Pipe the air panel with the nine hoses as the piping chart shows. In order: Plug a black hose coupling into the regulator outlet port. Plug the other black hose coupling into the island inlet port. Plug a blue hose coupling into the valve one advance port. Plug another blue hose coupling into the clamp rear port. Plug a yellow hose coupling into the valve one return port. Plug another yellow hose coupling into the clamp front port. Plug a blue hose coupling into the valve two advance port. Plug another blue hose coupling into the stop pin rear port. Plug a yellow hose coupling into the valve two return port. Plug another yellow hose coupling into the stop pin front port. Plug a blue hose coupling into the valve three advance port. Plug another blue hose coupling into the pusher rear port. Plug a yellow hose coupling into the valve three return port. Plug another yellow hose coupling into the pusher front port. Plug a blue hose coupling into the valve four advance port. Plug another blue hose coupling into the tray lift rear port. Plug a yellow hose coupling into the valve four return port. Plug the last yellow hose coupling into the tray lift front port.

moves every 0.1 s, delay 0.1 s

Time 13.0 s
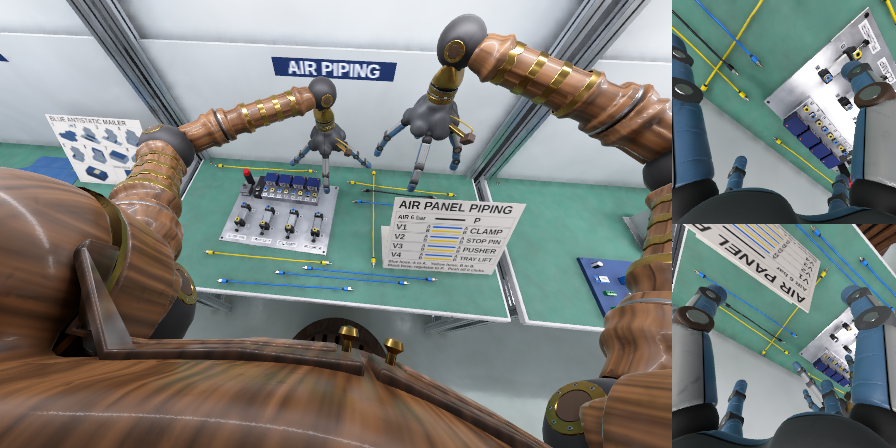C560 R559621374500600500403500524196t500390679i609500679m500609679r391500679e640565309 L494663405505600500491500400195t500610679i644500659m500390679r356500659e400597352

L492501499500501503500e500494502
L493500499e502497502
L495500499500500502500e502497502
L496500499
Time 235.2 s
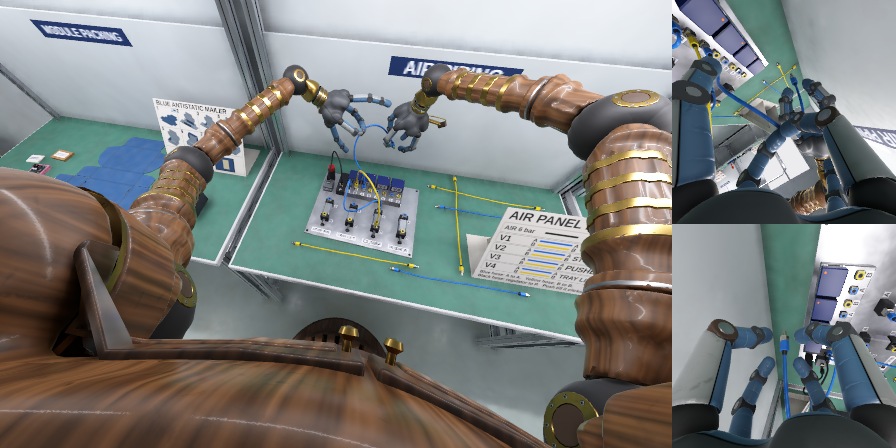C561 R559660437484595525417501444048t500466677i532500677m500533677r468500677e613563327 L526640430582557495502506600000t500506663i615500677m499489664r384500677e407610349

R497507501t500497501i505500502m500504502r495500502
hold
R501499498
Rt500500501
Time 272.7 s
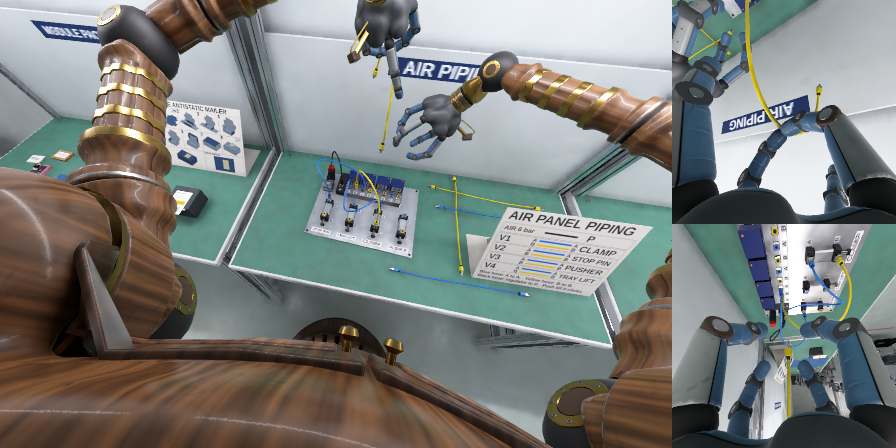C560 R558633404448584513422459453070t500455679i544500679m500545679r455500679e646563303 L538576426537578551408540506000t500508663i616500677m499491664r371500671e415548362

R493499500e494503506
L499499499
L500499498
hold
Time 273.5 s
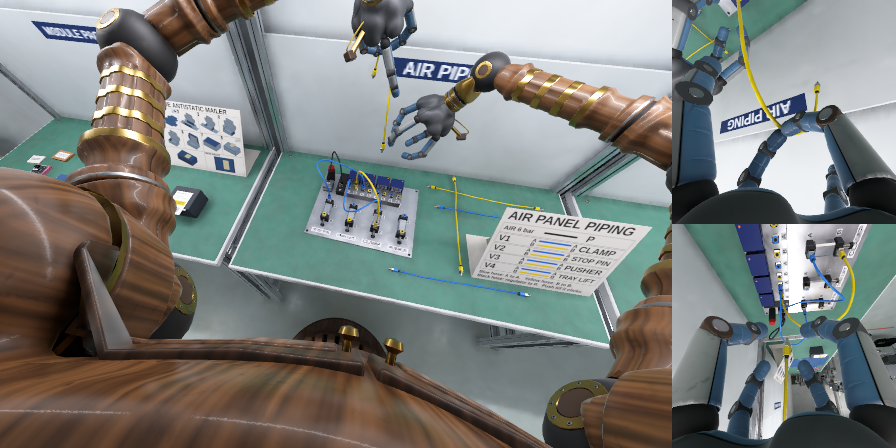C560 R556634405448584513422459453070t500455679i544500679m500545679r455500679e644563305 L536576428538577551409540508000t500508663i616500677m499491664r371500671e414549361

hold
L500499498
hold
hold
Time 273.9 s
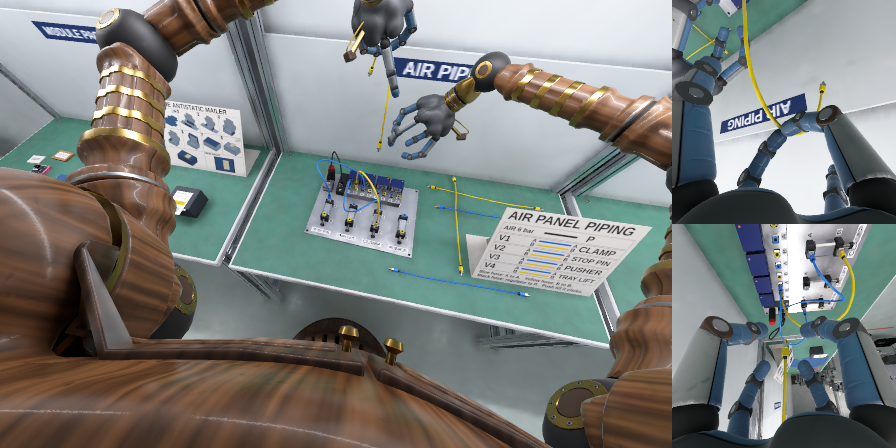C560 R556634405448584513422459453070t500455679i544500679m500545679r455500679e644563305 L537576428538577551409540508000t500508663i616500677m499491664r371500671e414549361

hold
hold
hold
hold
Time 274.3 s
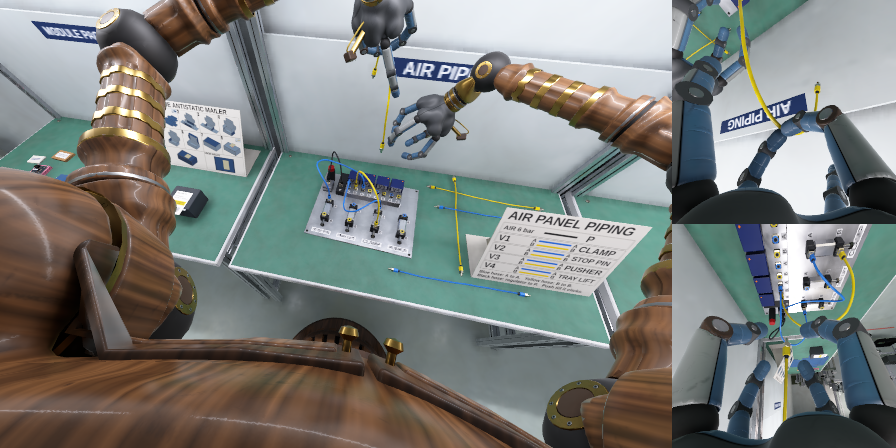C560 R556634405448584513422459453070t500455679i544500679m500545679r455500679e644563305 L537576428538577551409540508000t500508663i616500677m499491664r371500671e414549361

hold
hold
R487501502499500500500t500504500i497500500m500497500r503500500
R474503505t500505500i495500500m500496500r504500500
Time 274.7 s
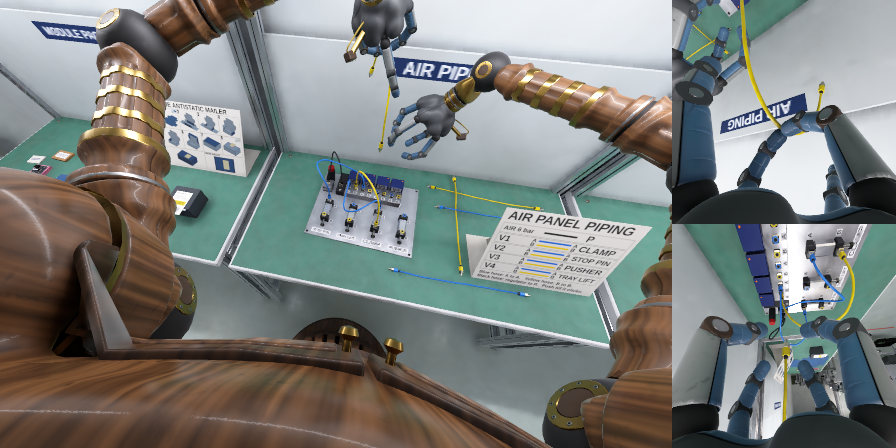C560 R554634406447584513422458453069t500456679i544500679m500544679r455500679e643563306 L537576428538577552408540508000t500508663i616500677m499491664r371500671e414549362

R470505505t500505500m500496500r504500500e481504519
R474505505500500500500t500505500i495500500m500496500r504500500e483502516
R480506504i496500500m500496500r504500500
R487507502t500502499i497500499m500497499r503500499
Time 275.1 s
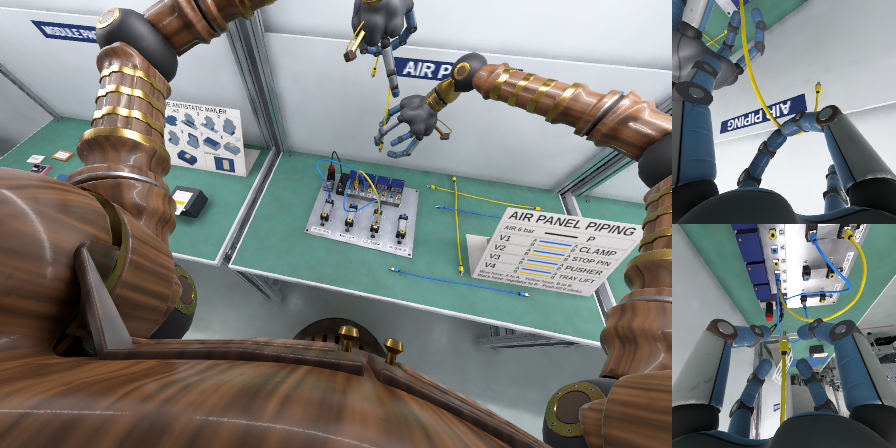C560 R542636408447584512422458453057t500463679i538500679m500540679r460500679e636564312 L537576428538577551409540508000t500508663i616500677m499491664r371500671e414549361

R494505500t500508497i489500496m500489496r511500496
Rt500501500i499500500m500499500r501500500
Rt500504499i494500498m500494498r506500498
Rt500496501i505500502m500503502r497500502
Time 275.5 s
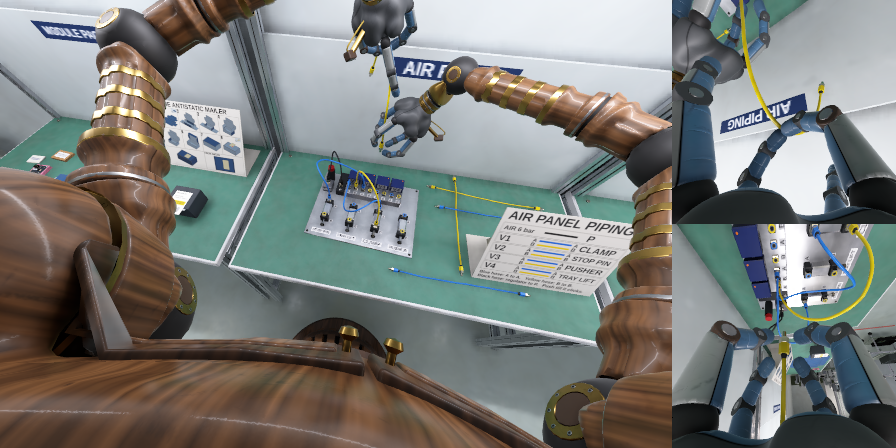C560 R541638408447584512422458453048t500466678i533500677m500534677r466500677e635565313 L537576428538577551409540508000t500508663i616500677m499491664r371500671e414549361

Rt500497501
Rt500501501i500500502m500501502r499500502
Rt500509501i492500501m500494501r506500501
Rt500511500i489500500m500489500r511500500
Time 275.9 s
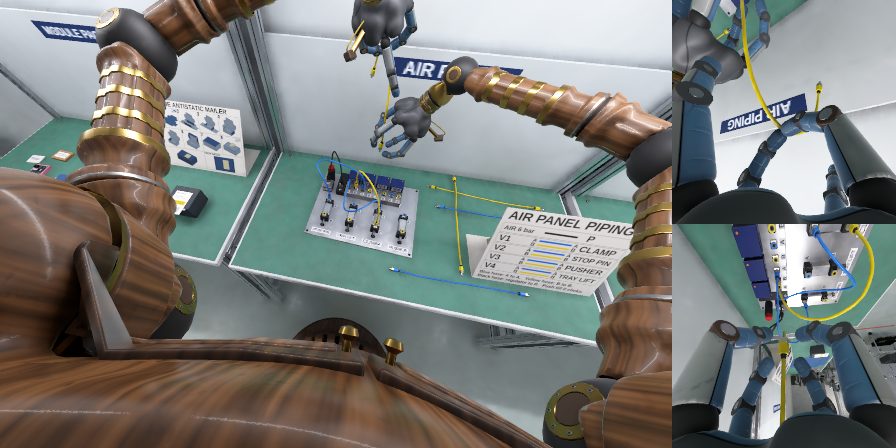C560 R541638408447584512422458453047t500468679i533500679m500534679r466500679e635565313 L537576428538577551409540508000t500508663i616500677m499491664r371500671e414549361

Rt500512500i487500500m500488500r512500500
Rt500512500i487500500m500488500r512500500
Rt500511500i488500500m500488500r512500500
Rt500503499i495500498m500495498r505500498
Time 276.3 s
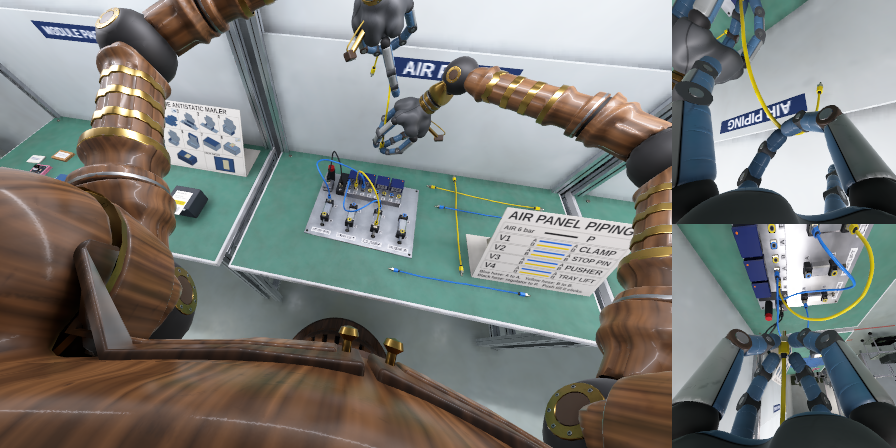C560 R541638408447584512422458453018t500483679i518500680m500520679r480500679e635565313 L537576428538577551409540508000t500508663i616500677m499491664r371500671e414549361

Rt500501499i498500499m500498499r502500499
Rt500503499i495500498m500495498r505500498
Rt500511495i485500492m500485493r515500493
Rt500517491i476500486m500476486r524500486
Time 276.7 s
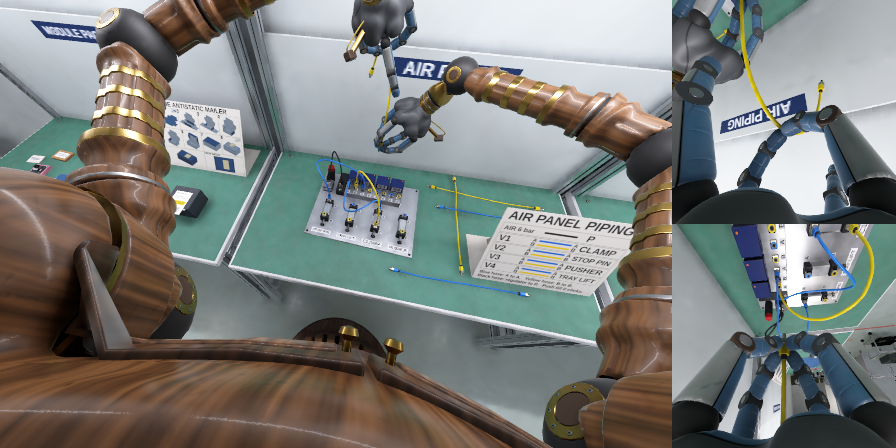C560 R541638408447584512422458453012t500485678i515500679m501517678r483500678e635565313 L537576428538577551409540508000t500508663i616500677m499491664r371500671e414549361

Rt500518489i474500483m499474484r526500484
hold
Rm499476485r524501485
hold
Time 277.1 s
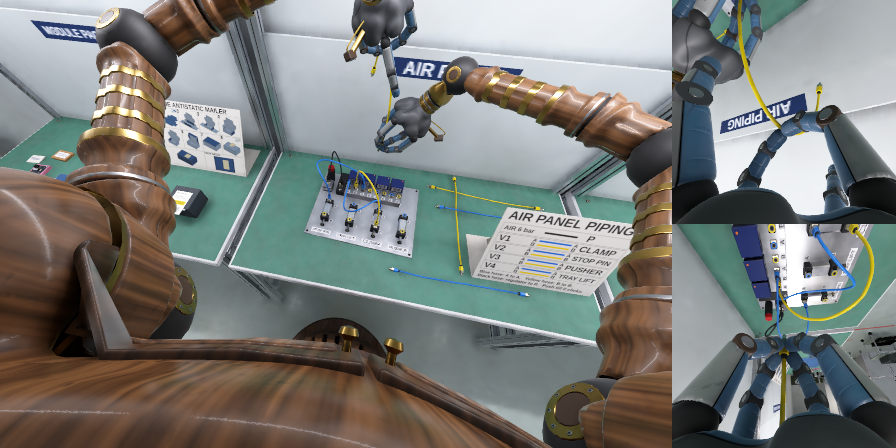C560 R541638408447584512422458453009t500486678i514500678m501515678r485499678e635565313 L537576428538577551409540508000t500508663i616500677m499491664r371500671e414549361

Rm498476485
hold
hold
hold
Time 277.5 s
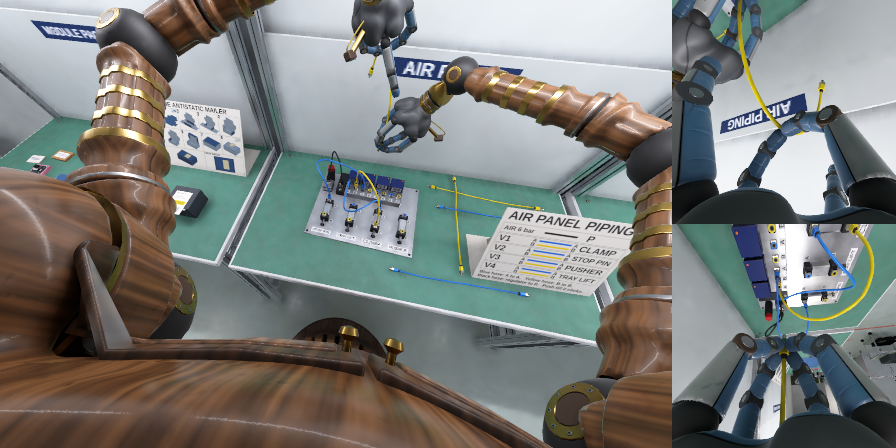C560 R541638408447584512422458453009t500486678i514500678m501515678r485499678e635565313 L537576428538577551409540508000t500508663i616500677m499491664r371500671e414549361

R500499498
hold
hold
hold
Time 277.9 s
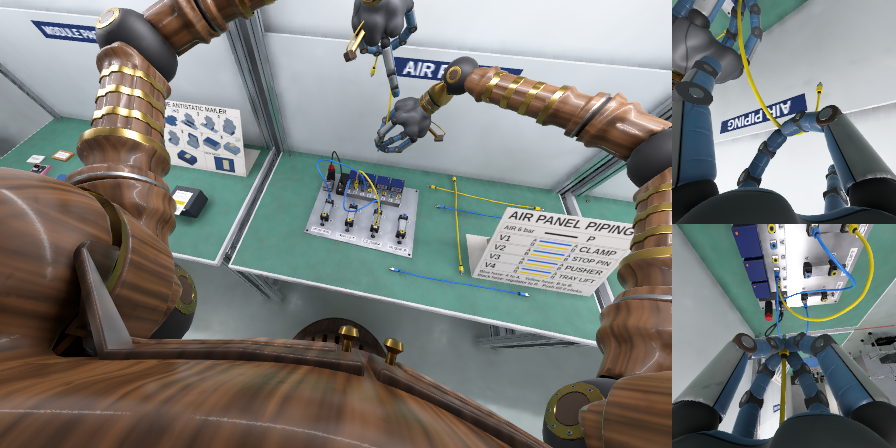C560 R541638408447584512422458453009t500486678i514500678m501515678r485499678e635565313 L537576428538577551409540508000t500508663i616500677m499491664r371500671e414549361

R499506499500501499500i475498484r523502486 L499507499501504500500
R499513499500503498500 L497516499503509500500
R499520499499504498500e494504505 L495524500505512499500
R498524500499504497500 L494529501506514499500
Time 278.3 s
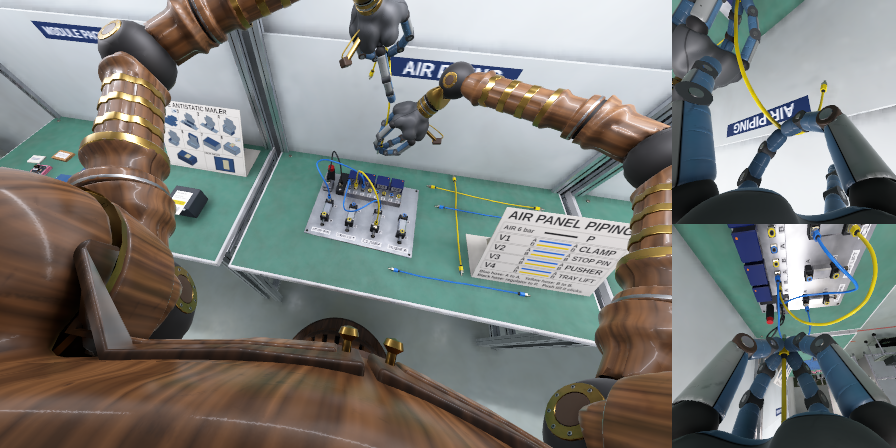C560 R541643409449585513420459456009t500486678i514500678m501515678r485499678e634565314 L536582428544575550410539520000t500508663i616500677m499491664r371500671e409556361

R498525500500504496500 L495532501506516499500e482532495
R499525500500504496500 L495532501506516499500
R499526499500505496500 L495532500506516499500m501528473
R499526499500505496500 L496533500506516499500
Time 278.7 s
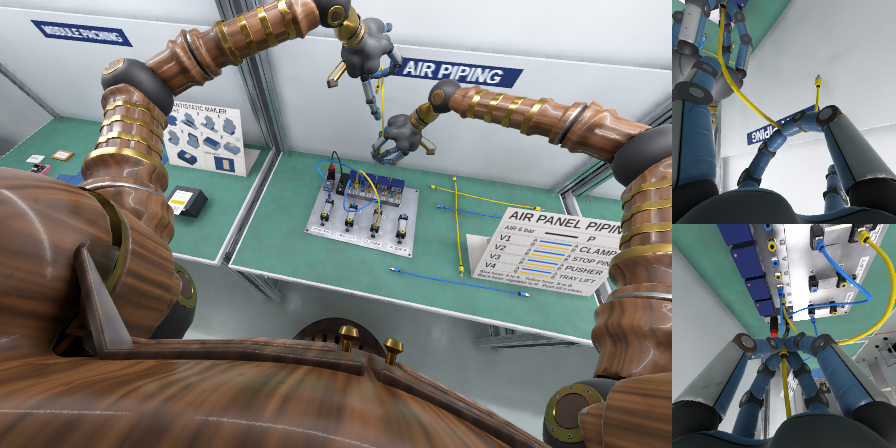C560 R540655409455588516415464462009t500486678i514500678m501515678r485499678e632567316 L534596429556570544418537545000t500508663i616500677m499491664r371500671e401570357

R499525500500505497500e489507508 L495533501506516499500e489532492
R500526500500505497500e488506508 L496533501506516499500e491530492
R499526500500504496500 L495532501506516499500e495529493
R499526499500504496500 L496533501506516499500e497529493
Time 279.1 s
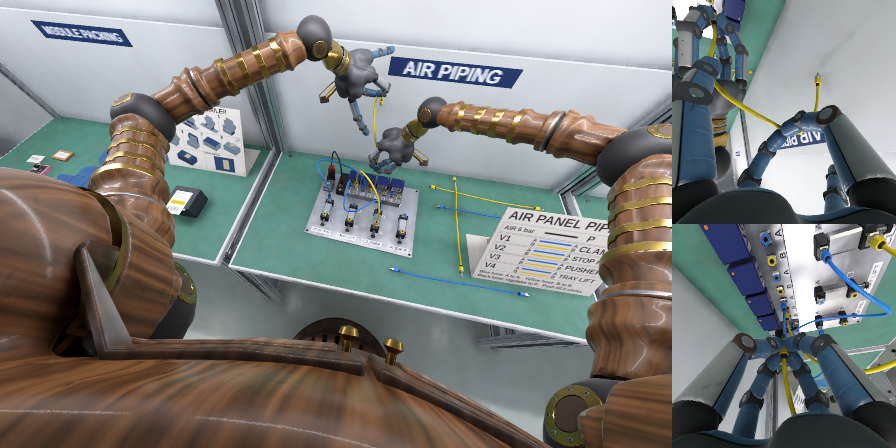C560 R540666410460590518411467468009t500486678i514500678m501515678r485499678e629569318 L533610430565566537431533564000t500508663i616500677m499491664r371500671e397580354

R500525499500505496500 L496532502506516499500
R499525500500504497500 L496532501507516499500
R499526500499504497500 L497532501507516499500
R499526499500504497500e485511509 L497532501506516500500
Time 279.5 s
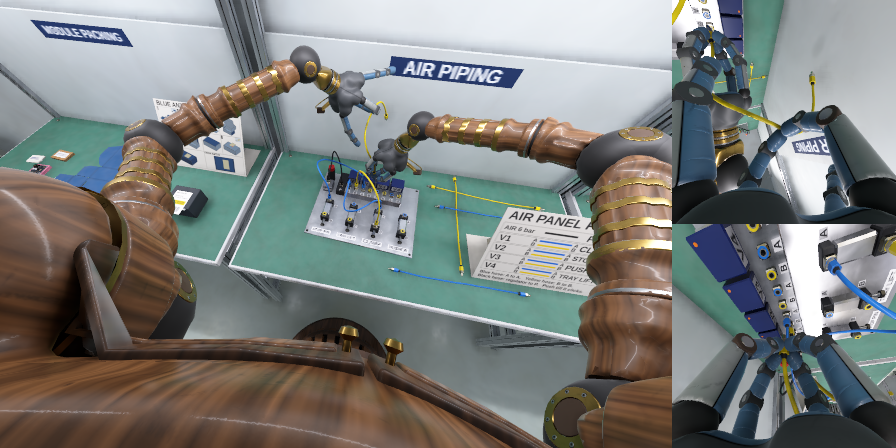C560 R540680410467592519407472474009t500486678i514500678m501515678r485499678e624574321 L531626431575562524452525584000t500508663i616500677m499491664r371500671e396596350

R500524499500503497500t501517489m497477485r523503485e486509508 L497531501506515500500
R500522499500503498500e488513506 L497529500506514499500
R500518499e490513504 L498522500504511499500
R501513498500501499500e492511503 L499516500503508500500
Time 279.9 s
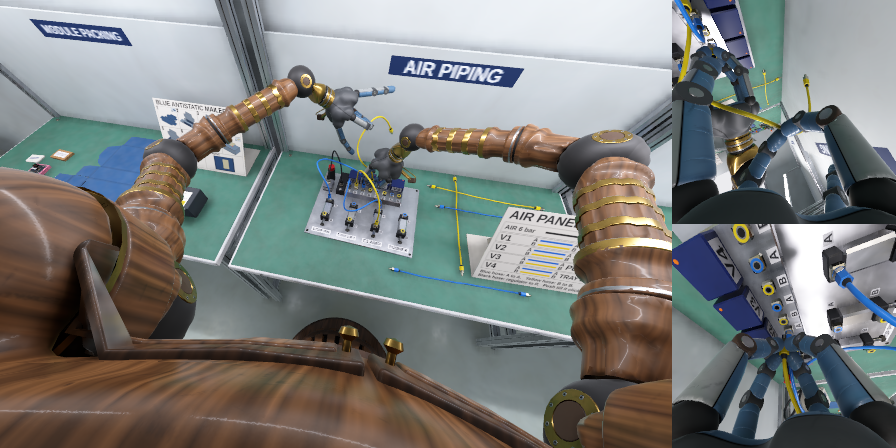C561 R540690410470593520406475478009t500487678i514500678m501515678r485500678e620577323 L530639431579560512471519594000t500508663i616500677m498491664r371500671e401606348

R501508498 L500510499503505501500
R500506498 L500507498502503501500
L500502498501502500500
hold
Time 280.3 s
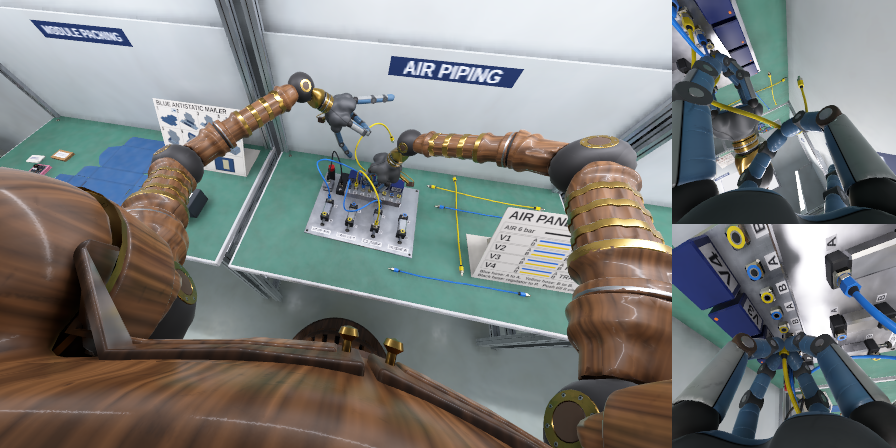C560 R540693410471594520405475479009t500487678i514500678m501515678r485500678e619579323 L530642431580560509477516596000t500508663i616500677m498491664r371500671e402608348

hold
hold
L501499499
hold
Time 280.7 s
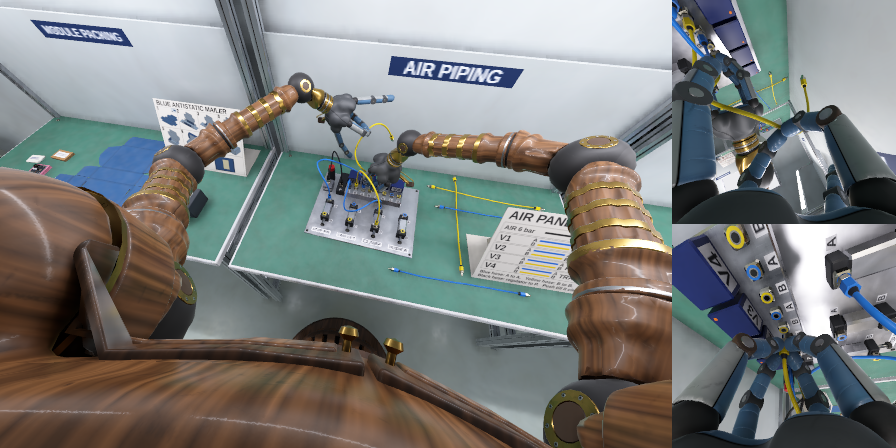C560 R540693410471594520405475479009t500487678i514500678m501515678r485500678e619579323 L530642431580560509477516596000t500508663i616500677m498491664r371500671e402608348

hold
Rt501517489i475497483m496476485r523503486
hold
hold
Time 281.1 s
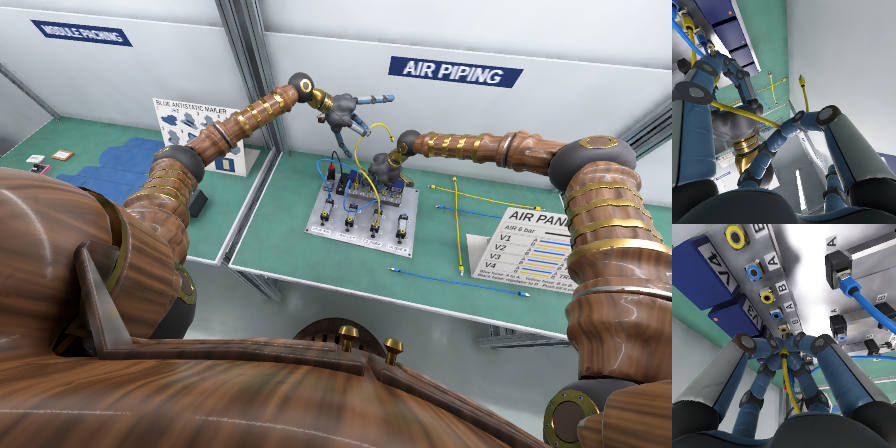C560 R540693410471594520405475479009t500487678i514500678m501515678r485500678e619579323 L530642431580560509477516596000t500508663i616500677m498491664r371500671e402608348

hold
hold
hold
hold
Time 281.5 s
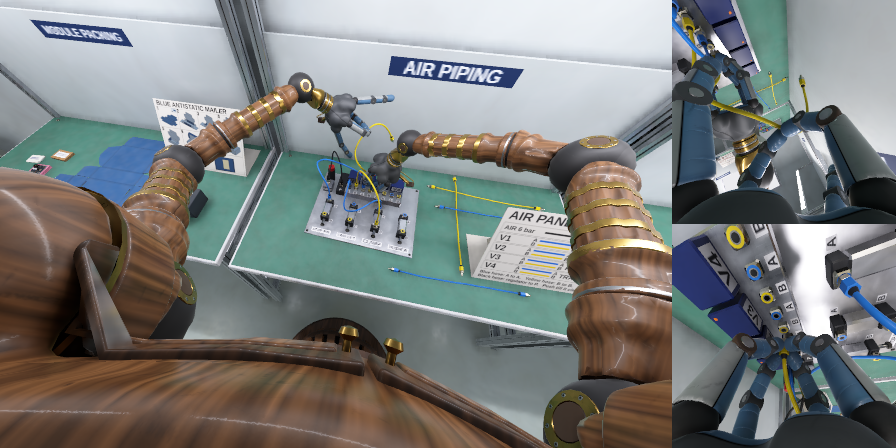C560 R540693410471594520405475479009t500487678i514500678m501515678r485500678e619579323 L530642431580560509477516596000t500508663i616500677m498491664r371500671e402608348

hold
hold
R501502499t501518489i474497483r523503485
R501505500499500501500t501518489
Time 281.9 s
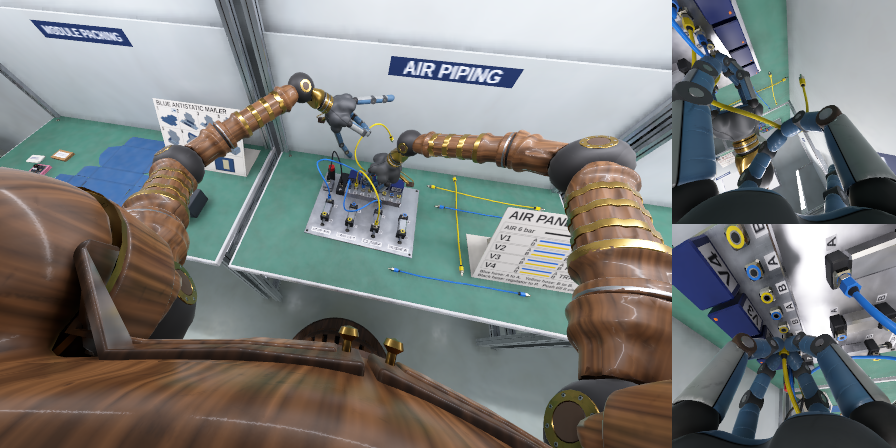C560 R540693410471594520405475479009t500487678i514500678m501515678r485500678e619579323 L530642431580560509477516596000t500508663i616500677m498491664r371500671e402608348

R501506499t501518489r524503485
R501506499t501518489
R501505499t501518489
R500505498t501518489r523503486
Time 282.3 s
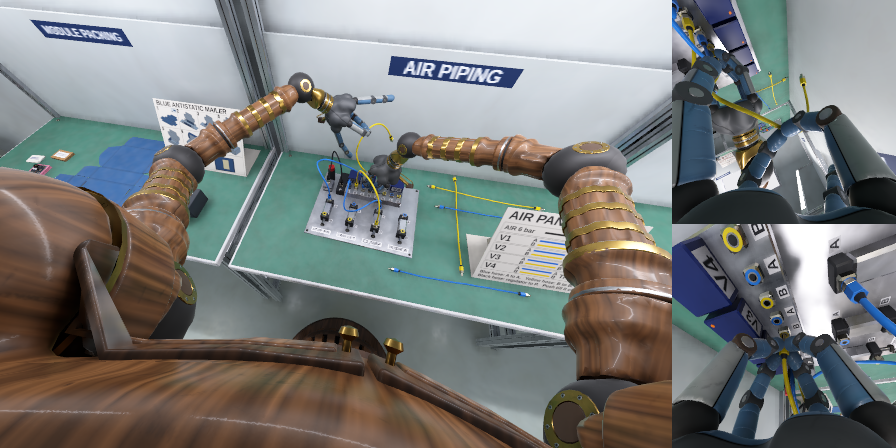C560 R540697411470594519406474479009t500487678i514500678m501515678r485500678e618583323 L530642431580560509477516596000t500508663i616500677m498491664r371500671e402608348

Rt501517489m496476485
Rt501517489
Rt501517489i475497484
Rt501517489
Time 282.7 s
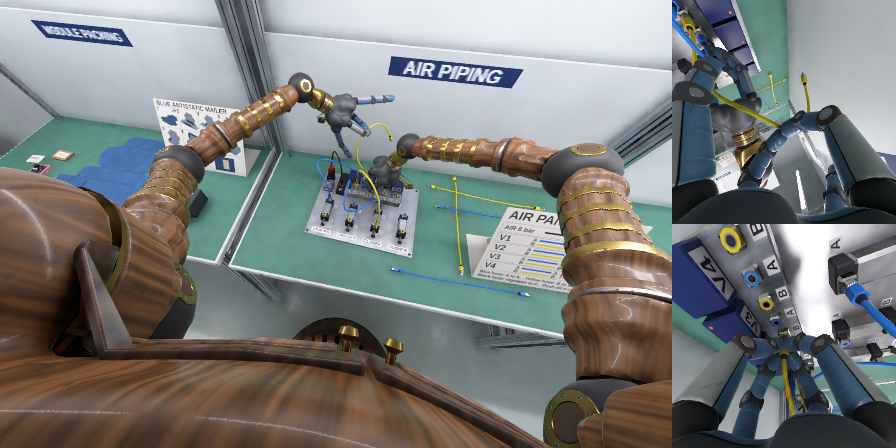C560 R540697411470594519406474479009t500487678i514500678m501515678r485500678e618583323 L530642431580560509477516596000t500508663i616500677m498491664r371500671e402608348

Rt501517489
Rt501517489
Rt501517489
Rt501517489
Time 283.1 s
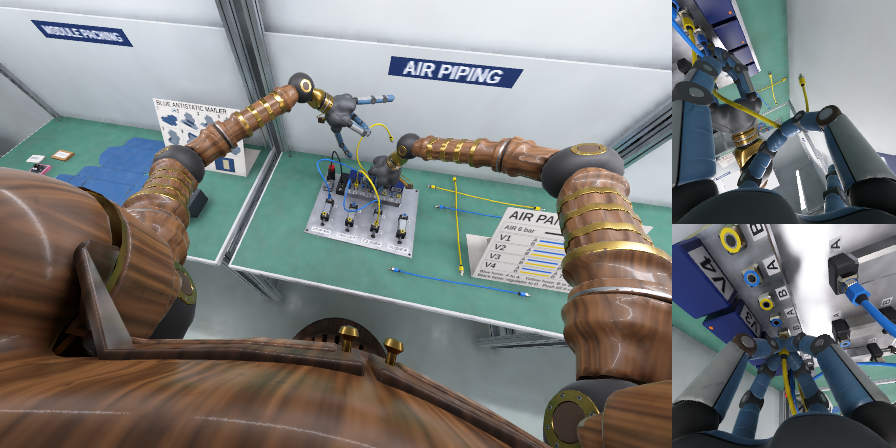C560 R540697411470594519406474479009t500487678i514500678m501515678r485500678e618583323 L530642431580560509477516596000t500508663i616500677m498491664r371500671e402608348

R500502499t502520487i471497480m496472481r527503482
R501506498t502526482i463497472m496464473r535503474
R501511498t502526481i462497471m496463472r536503473
R501515498t502526481e492512502
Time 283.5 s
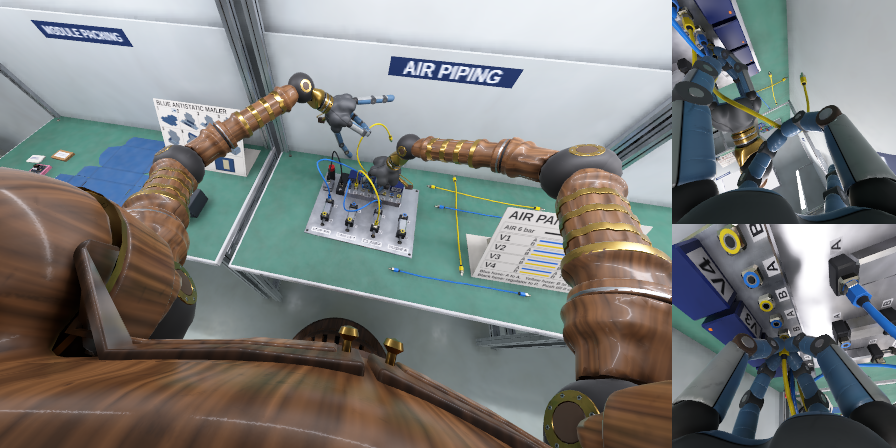C560 R540698411470593519406474479008t500488677i513501678m500515678r485500678e618584323 L530642432580560509477516596000t500508663i616500677m498491664r371500671e402608348

R501518498t500525482i463499471m500463471r537500472
R500516498
R500512498m499462471
R499507498
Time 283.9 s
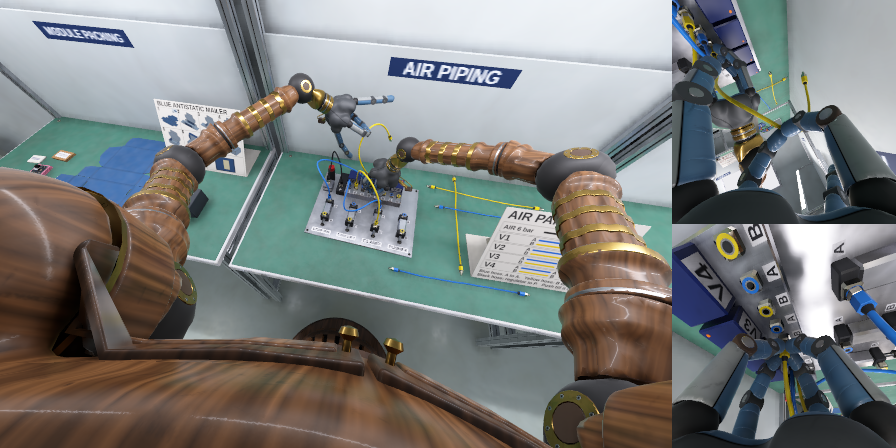C560 R540700412470593520406474479008t500489676i513503677m501516678r485500677e617586324 L530643432580560509477516596000t500508663i616500677m498491664r371500671e403608349

R499502498
R499501498
hold
hold
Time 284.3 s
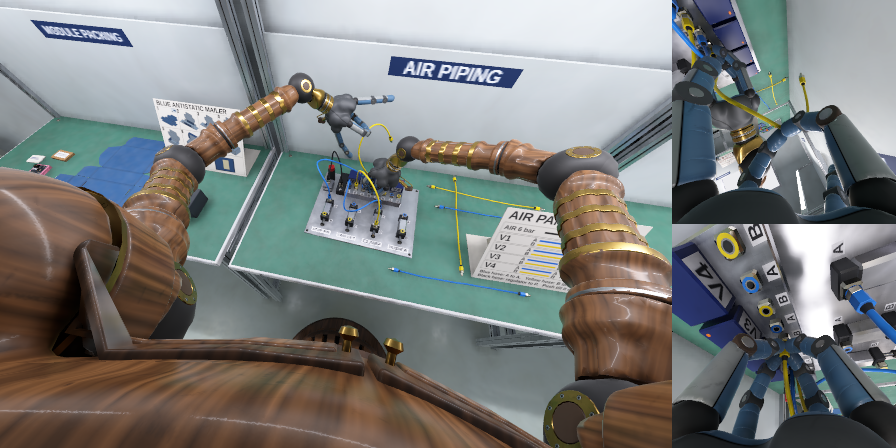C560 R540700411470594519406475479008t500489676i513503677m501516678r486500677e617585323 L530643431580560509477516596000t500508663i616500677m498491664r371500671e402608348

hold
hold
hold
hold
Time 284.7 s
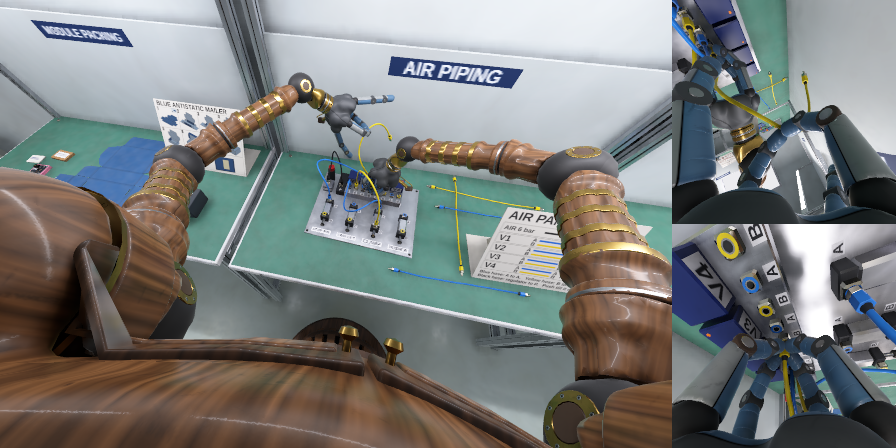C560 R540700411471594519406475479008t500489676i513503677m501516678r486500677e617585323 L530643431580560509477516596000t500508663i616500677m498491664r371500671e402608348

Rt500515491i476498485m499476485r523500485
Rt500503499i495500498m500495498r504500498
Rt500499500i501500500m500501500r499500500
Rt500499500m500501500r499500500
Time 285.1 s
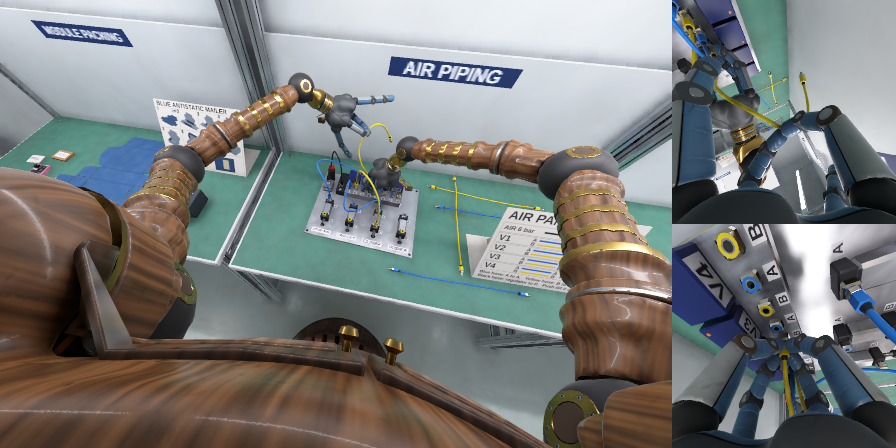C560 R540700411471594519406475479011t500487678i514503678m501517679r484499678e617585323 L530643431580560509477516596000t500508663i616500677m498491664r371500671e402608348

Rt500498499i501500499m500501499r499500499
Rt500498499i502500499m500502499r498500499
R500500499t500497499i503500499m500503499r497500499
Ri503500500m500503500
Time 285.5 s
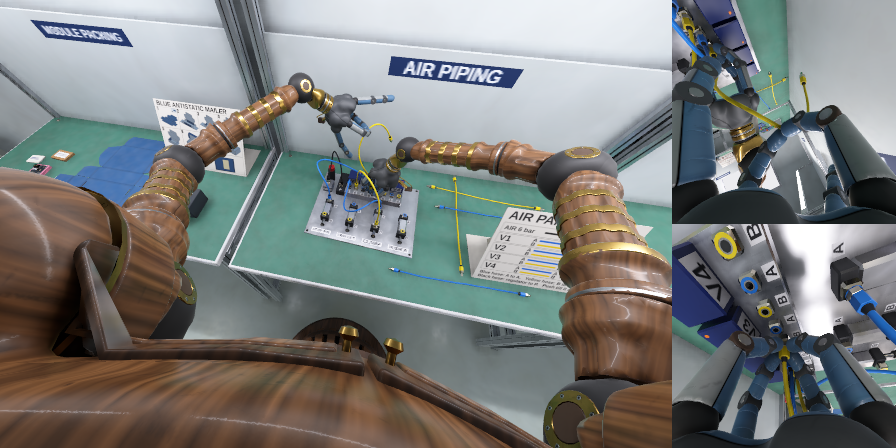C560 R540701410470594519406474479016t500484677i516503677m501519678r482499677e617585323 L530643431580560509477516596000t500508663i616500677m498491664r371500671e402608348

Rm500501500r499500500
Rt500498501i503499501m499501501r499501501
Rt500497502i503498502
Rt500497502r499501502
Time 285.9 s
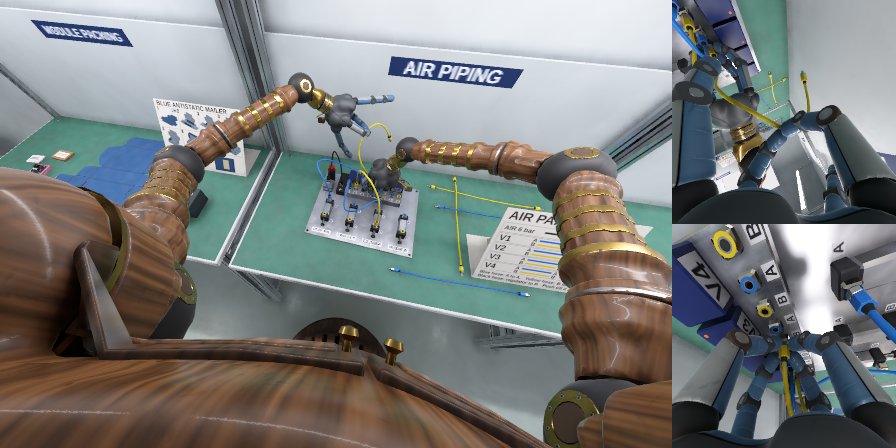C560 R540701411470594519406474479020t500481677i519502678m500521678r480500678e617585323 L530643431580560509477516596000t500508663i616500677m498491664r371500671e402608348

R501497498t500497501i502498501r499500501
R502492497t500498501
R505486497
R510481497e507490498
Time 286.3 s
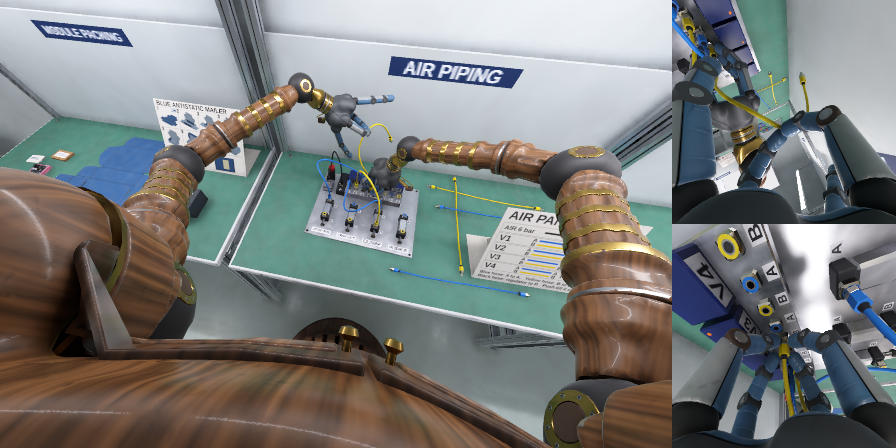C560 R541698410470594519406475479023t500479679i521500679m500521679r479500679e619583322 L530643431580560509477516596000t500508663i616500677m498491664r371500671e402608348

R514482497e509490496
R515487497e508496496
R513491499
R507495499
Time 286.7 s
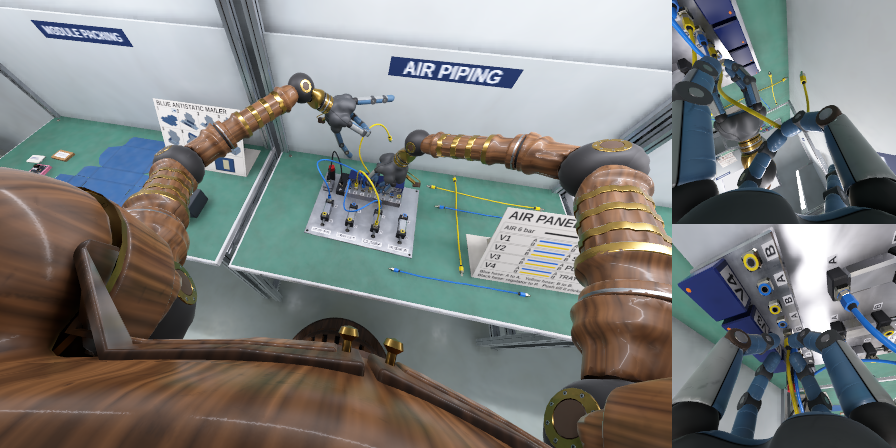C560 R546692410471594519406475479026t500479679i521500679m501524680r479500679e623579321 L530642431580560509477516596000t500508663i616500677m498491664r371500671e402608348

hold
hold
hold
hold
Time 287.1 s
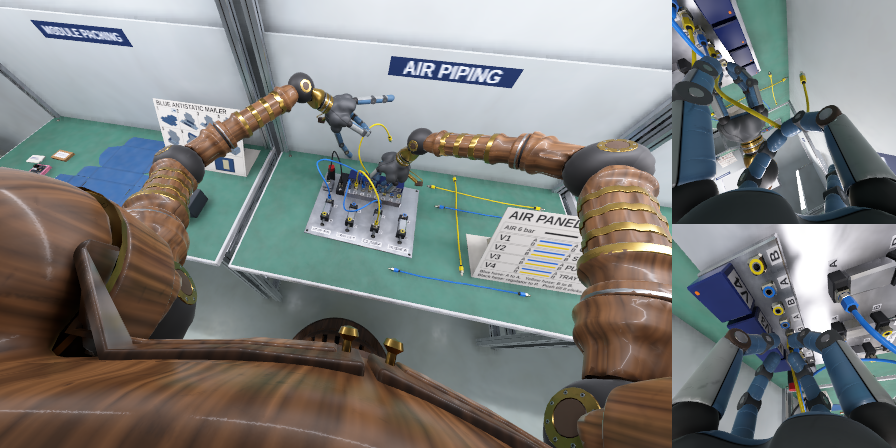C560 R547692410470594519406474479024t500479679i521500679m500522679r479500679e624579320 L530642431580560509477516596000t500508663i616500677m498491664r371500671e402608348

hold
R512498501500499499500t500496500i504500500m500504500r496500500 L501498498501502500500
R525496505501497499500t500491500i510500500m500509500r490500500 L502498497502504499500
R539494508502496498500t500486500i515500500m500514500r485500500e509504494 L504497495503506499500
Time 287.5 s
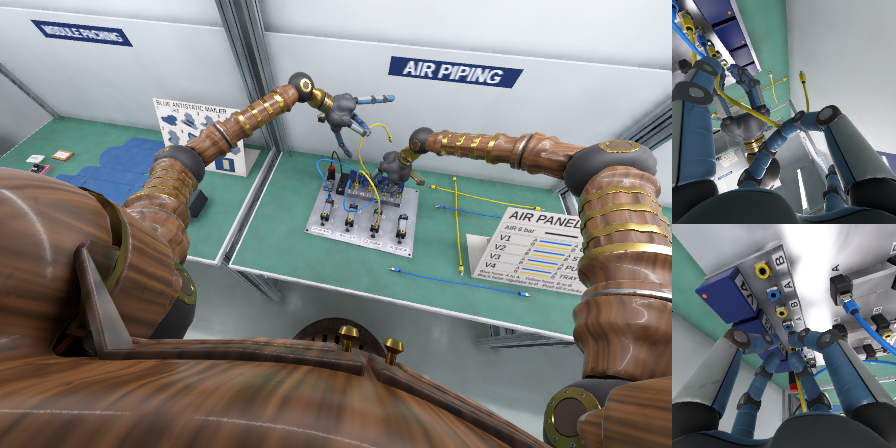C560 R551691411471594519406475478027t500476679i523500679m500523679r477500679e624579320 L530642431580559508479515597000t500508663i616500677m498491664r371500671e403608348

R549493510502495497500t500487500i514500500m500514500r486500500e510503493 L506496494503508499500
R553491511502495497500e512505490 L506495495503508499500
R551491511502495497500t500496500e509506492 L505496495503508499500
R541484512502494497500e503499498 L505496495504508499500
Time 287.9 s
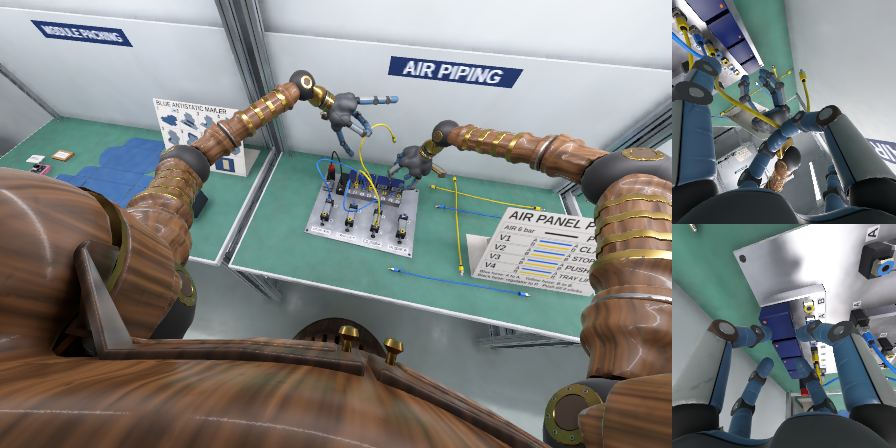C560 R571688416473594520407480470056t500462679i538500678m500538679r463500678e631579315 L532641429581558502490511599000t500508663i616500677m498491664r371500671e405608349

R528474513503493496500 L504496495504508499500
R512463514503492494500 L503497496502507500500
R500454516503490494500e489477510 L502497496501505500500
R493449517504490494500e486473513
